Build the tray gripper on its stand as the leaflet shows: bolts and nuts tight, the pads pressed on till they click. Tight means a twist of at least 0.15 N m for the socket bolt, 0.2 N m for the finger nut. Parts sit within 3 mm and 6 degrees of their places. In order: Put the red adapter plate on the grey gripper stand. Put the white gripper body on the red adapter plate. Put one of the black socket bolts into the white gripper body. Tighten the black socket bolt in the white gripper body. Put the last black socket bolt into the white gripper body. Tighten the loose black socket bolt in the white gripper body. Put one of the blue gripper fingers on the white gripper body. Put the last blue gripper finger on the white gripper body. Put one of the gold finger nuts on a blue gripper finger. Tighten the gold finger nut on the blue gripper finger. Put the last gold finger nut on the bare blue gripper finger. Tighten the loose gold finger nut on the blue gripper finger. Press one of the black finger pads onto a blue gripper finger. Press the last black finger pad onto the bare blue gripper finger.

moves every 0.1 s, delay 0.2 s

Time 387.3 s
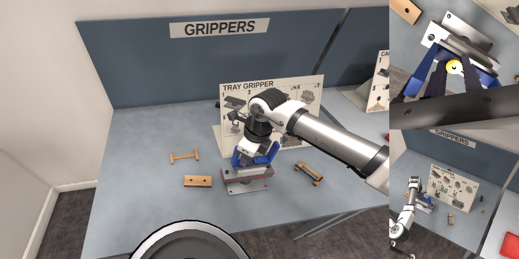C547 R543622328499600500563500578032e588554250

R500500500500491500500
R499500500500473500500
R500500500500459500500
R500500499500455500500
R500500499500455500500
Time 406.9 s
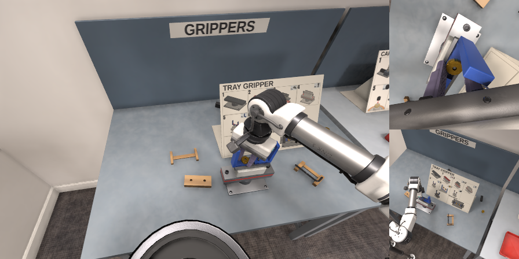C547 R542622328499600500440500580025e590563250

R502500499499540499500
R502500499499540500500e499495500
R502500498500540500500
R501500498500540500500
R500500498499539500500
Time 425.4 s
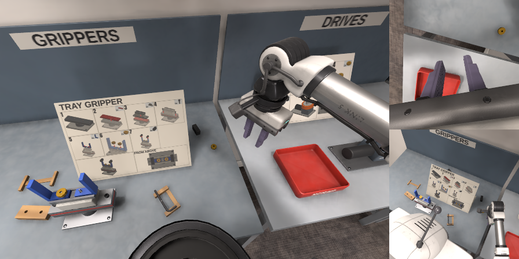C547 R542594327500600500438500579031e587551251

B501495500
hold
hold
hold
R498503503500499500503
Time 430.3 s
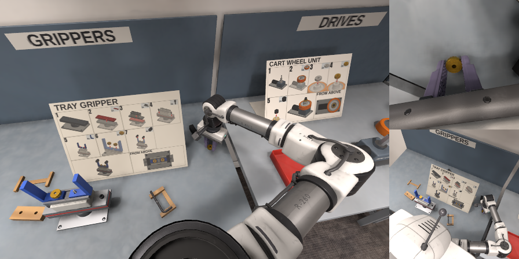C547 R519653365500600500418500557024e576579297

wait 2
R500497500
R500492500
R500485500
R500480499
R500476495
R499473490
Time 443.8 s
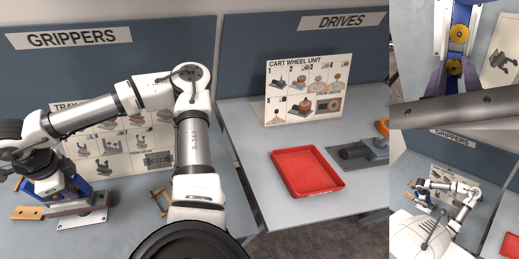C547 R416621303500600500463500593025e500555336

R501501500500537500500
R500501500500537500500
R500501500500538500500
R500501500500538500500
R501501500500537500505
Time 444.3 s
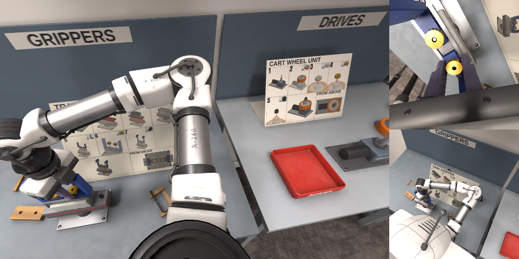C547 R416621303500600500538500593025e499551335

R501501500500525500500
R501501500500510500500
R500500500500502500500
R499499500500499500500
R499499500500485500500
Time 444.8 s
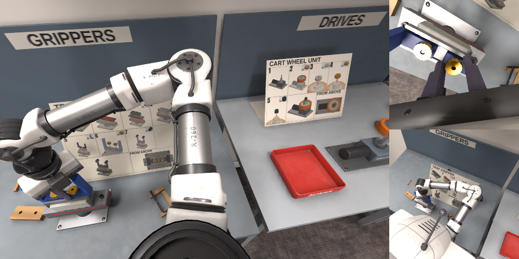C547 R416621303500600500563500577030e500548334

R500500500500467500500
R500500500500457500500
R500500500500455500500
R500500500500454500500
R500500500500454500500
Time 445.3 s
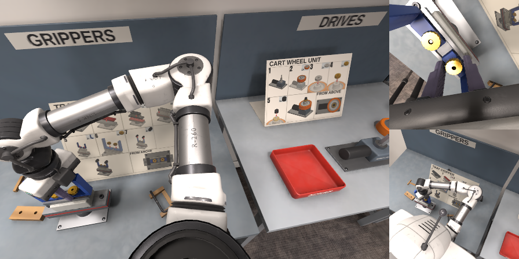C547 R416621303500600500504500600030e500552335

R500500500500455500500
R500500500500455500500
R500500500500455500500
R500500500500456500492
R500500500500469500500
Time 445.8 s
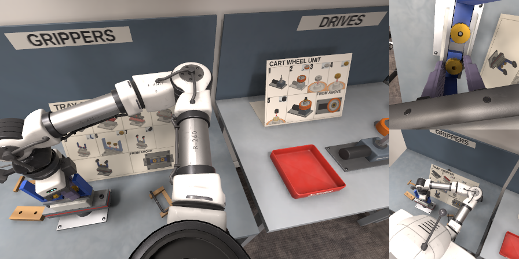C547 R416621303500600500434500575030e500557336

hold
hold
hold
R500500500500512500500
R500500500500528500500e498498499
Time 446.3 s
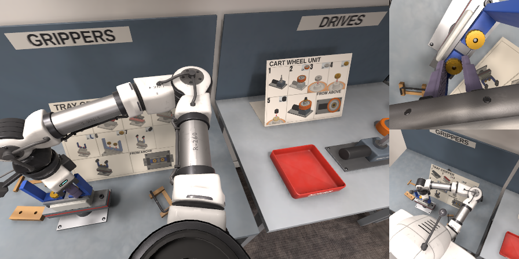C547 R416621303500600500416500555025e500559336

R500501500500536500500
R500501500500538500500
R500501500500538500500
R500500500500538500500
R500500501500538500500
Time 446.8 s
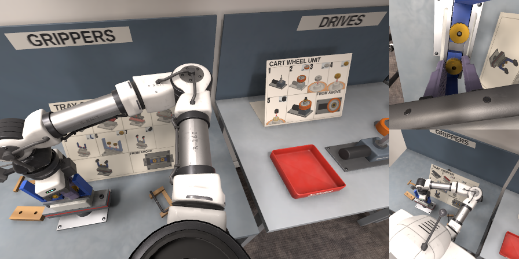C547 R416621303500600500463500593025e500556336

R500501501500538500500
R500500501500537500500
R500500501500537500500
R500500500500538500500
R500500500500537500500
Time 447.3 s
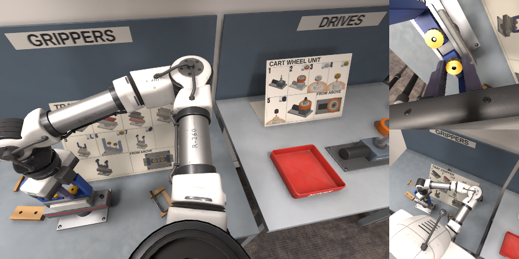C547 R416621303500600500531500595025e500551335

R500500501500525500500
R500500501500511500500
hold
hold
R500500501500499500514
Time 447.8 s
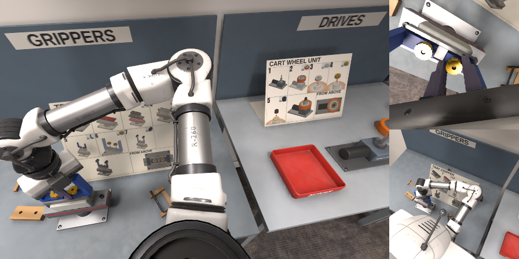C547 R416621303500600500564500577025e500548334

R500500501500499500505
hold
hold
R500500500500498500500
R500500499500485500500
R500500499500467500500
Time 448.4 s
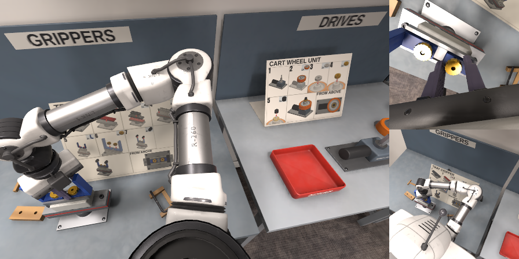C547 R416621303500600500561500579030e500548334

R500500500500457500500
R500500500500454500500
R500500500500454500500e500515504
R500499500500455500500
R500500500500455500500
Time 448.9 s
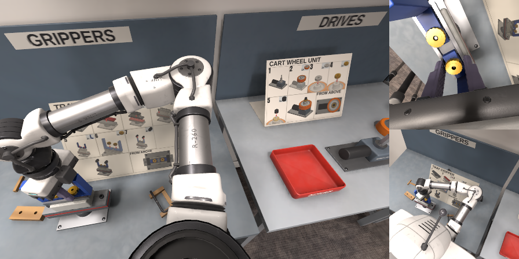C547 R416621303500600500494500600030e500554335

R500500500501454500500
R500500499500454500500
R500500499500456500492
R500500500500470500500
R500500500500487500500
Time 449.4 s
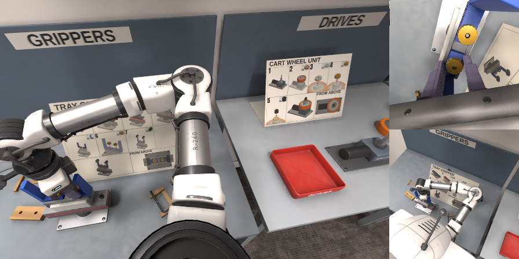C547 R416621303500600500422500563030e500559336

hold
R500500500500501500500
R500500500500513500500
R500500500500528500500
R500501500500536500500
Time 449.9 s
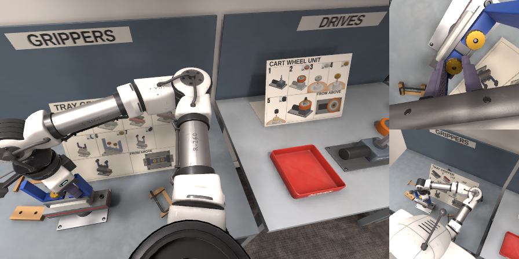C547 R416621303500600500423499564025e500559336

R501501500500538500500
R501501500500538500500
R500501500500538500500
R500501500500538500500
R500501500500538500500
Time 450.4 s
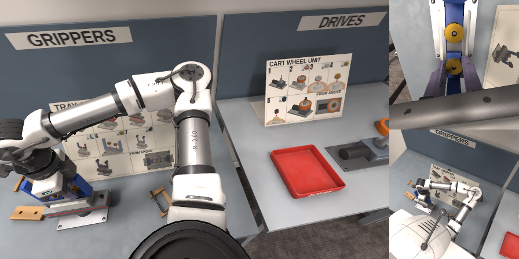C547 R416621303500600501475499597025e500555335

R500501500500537500500
R500501500500537500500e500495499
R500501500500538500500
R500501500500537500515
R500501500500525500505
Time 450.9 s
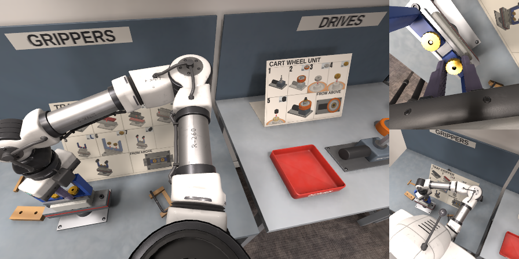C547 R416621303500600501543499590025e500551334

R500501500500511500500
hold
R500500500500498500500
R500500500500484500500
R500500500500467500500
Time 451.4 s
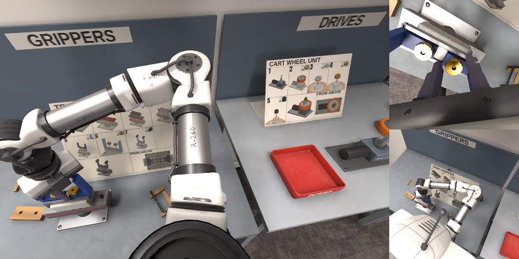C547 R416622303500600500562499578030e499549334

R500500500500457500500
R500500500500455500500
R500500500500455500500
R500500500500454500500
R499500500500454500500
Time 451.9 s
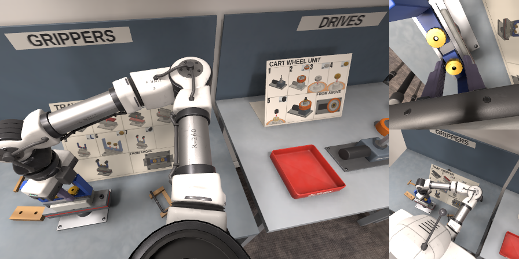C547 R416621303500600501495499600030e500554335

R500500500500455500500
R500500500500455499500
R500500500500456500492
R500500500500470500500
R500500500500487500500
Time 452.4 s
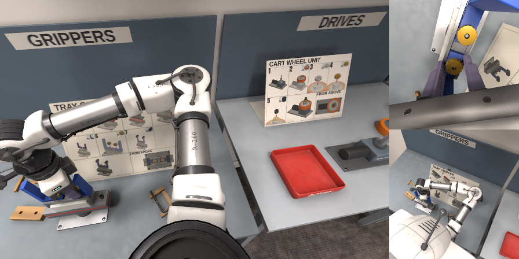C547 R416621303500600500422500563030e500559336

hold
R500500500500501500500
R500500500500513500500e500501500
R500500500500528500500
R500500500500536500500
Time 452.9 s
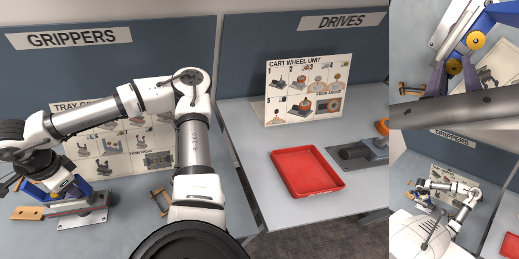C547 R416621303500600500420500560025e500559336

R500500500500538500500
R500500500500538500500
R500500500500538500500
R500500500500538500500
R500500500500538500500
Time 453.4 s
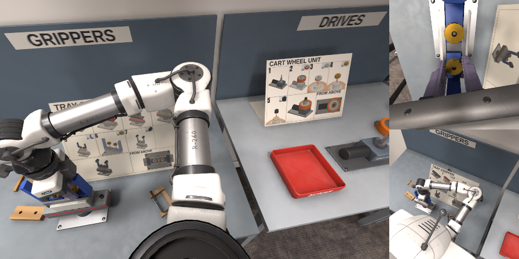C547 R416621303500600500476500597025e500555336

R500500500500537500500
R500500500500537500500
R500500500500538500500
R500500500500537500500e499494498
R500500500500525500500
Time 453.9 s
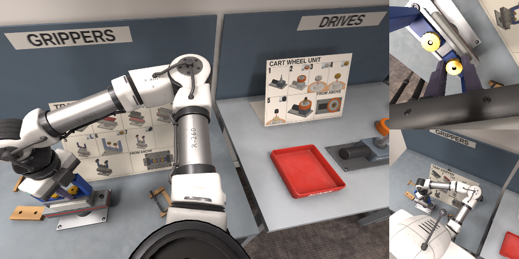C547 R416621303500600500543500590025e500550334

R500500500500510500500
R500500500500502500500
hold
R500500500500500500505
hold
hold
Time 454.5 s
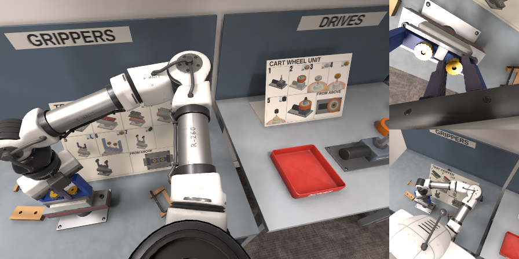C547 R416621303500600500563500578025e499549334

hold
R500500500500499500500
R500500500500485500500
R500500500500467500500
R500500500500457500500
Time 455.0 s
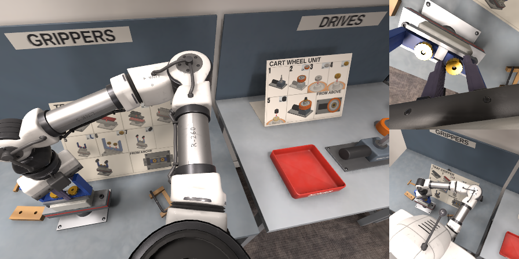C547 R416621303500600500560500580030e500550334

R500500499500455500500
R500499499500455500500
R500500499500455500500
R500500500500455500500
R500500501500455500500
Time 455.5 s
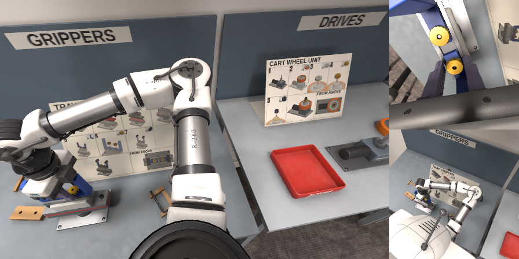C547 R416621302500600500478500598030e500555336

R500500500500455500500
R500500500500456500492
R500500500500470500500
R500500500500487500500
hold
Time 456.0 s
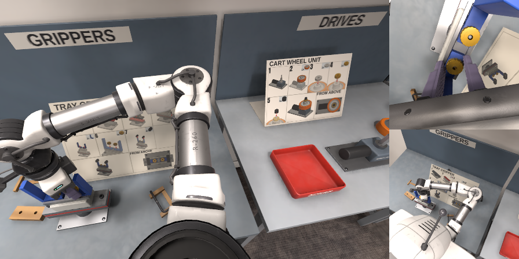C547 R416621302500600500418500557028e500559336

R500500500500501500500
R500500500500513500500
R500500500500528500500
R500500500500536500500
R500500500500538500500e499496499
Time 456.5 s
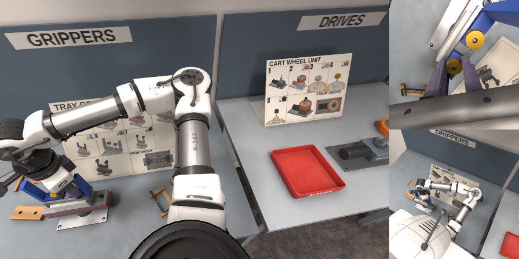C547 R416621303500600500428499570025e500558336

R500500500500538500500
R500500500500538500500
R500500499500538500500
R500501499500538500500
R500501499500537500500
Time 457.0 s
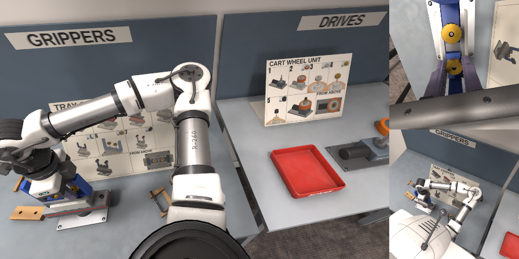C547 R416621303500600501483500599025e500555335

R501501499500537500500
R501501499500538500500
R501501499500537500505
R501501499500525500500
R501500499500510500500
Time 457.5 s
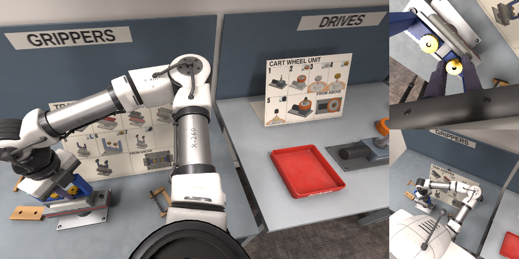C547 R416621303500600501550499586025e500550334

hold
R500500500500499500500
R499500500500485500500
R499500500500467500500
R500500501500457500500
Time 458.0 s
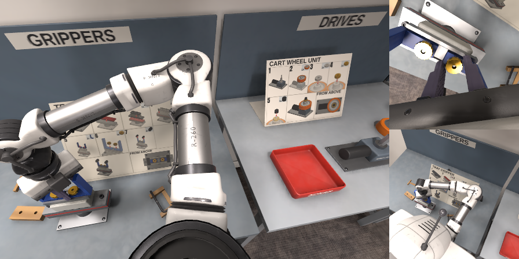C547 R416621302500600501557499582030e499549334

R501500501500455500500
R500500500500455500500
R499500499500454499500
R499500499500454499500
R500500500500455500500
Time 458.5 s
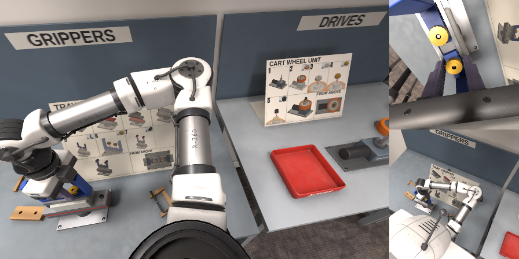C547 R416621303500600501487499599030e499555335

R501500500500455500500e501514503
R501500501500456500492
R500500500500469500500
hold
R500500500
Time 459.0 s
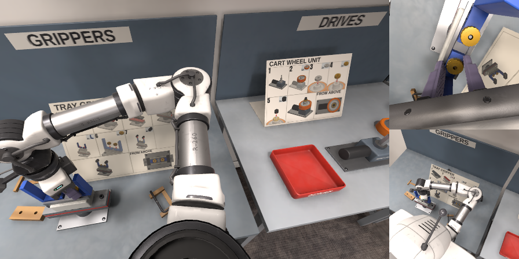C547 R416621303500600501417499556030e500560337

hold
hold
hold
R500500500500512500500
R501500500500528500500
R501500500500536500500
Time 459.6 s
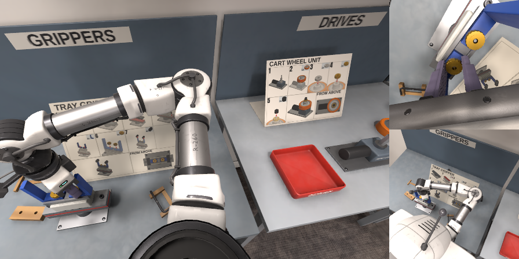C547 R416621303500600501417499556025e500560337

R501500500500538500500
R501500500499538500500
R501500500499538500500
R501500500500538500500
R501500500500538500500
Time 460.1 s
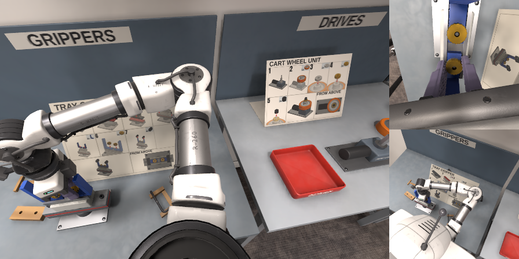C547 R416621303500600500475500597025e500556336

R501500500500538499500
R501500500500538499500
R501500500500538500500
R500500500500537500500
R500500500500526500500
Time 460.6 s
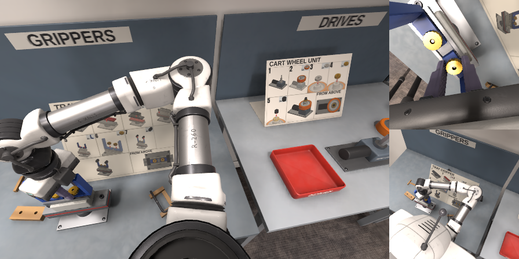C547 R416621303500600500543500590025e500551335

R500500500500511500500
hold
hold
R500500500500500500505
hold
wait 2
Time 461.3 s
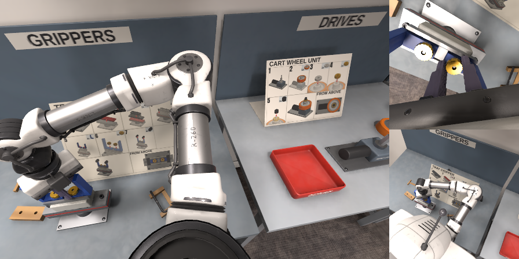C547 R416621303500600500563500577025e500549334

hold
hold
R500500499500493500500
R501500499500476500500
R501500500500461500500
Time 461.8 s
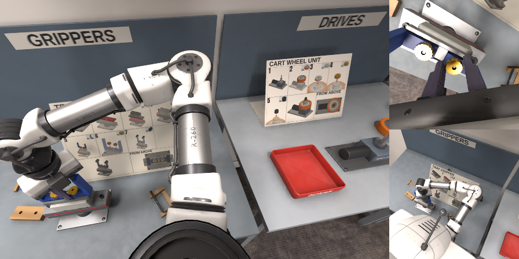C547 R416621303500600500557500582030e500549334

R500500501500455500500
R500500500500455500500
R500500500500455500500
R500500500500454500500e500513503
R500500500500454500500
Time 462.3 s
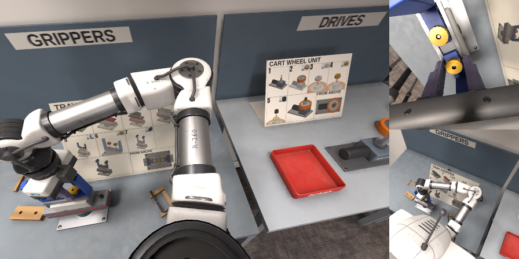C547 R416621303500600500487500599030e500555335

R500500500500455500500
R500499500500455500500
R500499500500462500492
R500500500500479500500
R500501500501493500500
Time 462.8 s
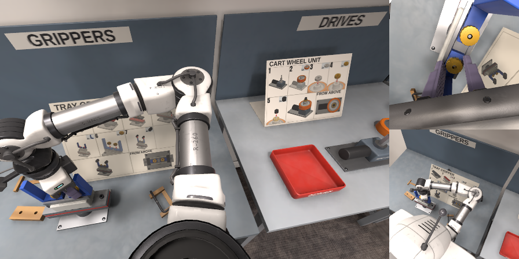C547 R416621303500600500420500560030e500560337

hold
hold
hold
R500500499500506500500
R501500499499520500500
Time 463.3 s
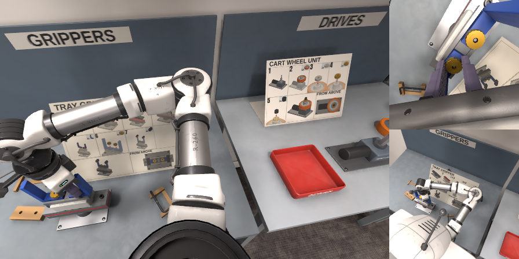C547 R416621303500600501416499554025e500560336

R501500499499532500500
R500501499500538500500
R500501499500539499500
R500501499500538500500
R500501499500538500500e500495499
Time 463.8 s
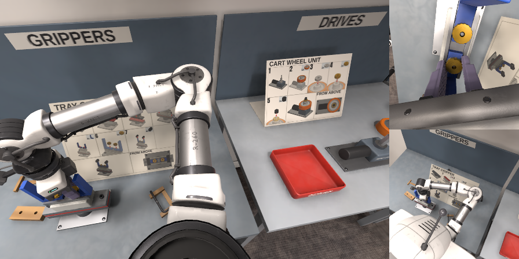C547 R416621303500600501462499593025e500556336

R501501499500538500500
R501501499499538500500
R501501499499538500500
R501501499500539500500
R501501499500539500500
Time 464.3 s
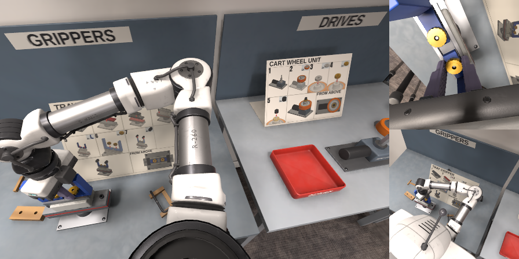C547 R416621303500600500524500597025e500553335

R501501499500532500515
R501501499500518500505
hold
hold
hold
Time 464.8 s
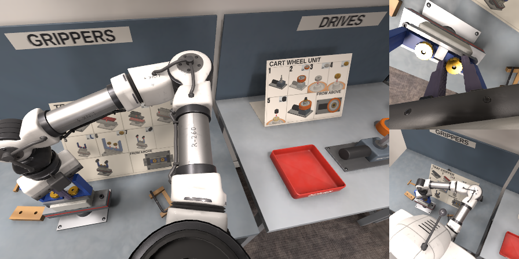C547 R416621303500600501563500578027e500549334

hold
R500500501500493500500
R500500500500476500500
R499500500500461499500
R499500500500455499500
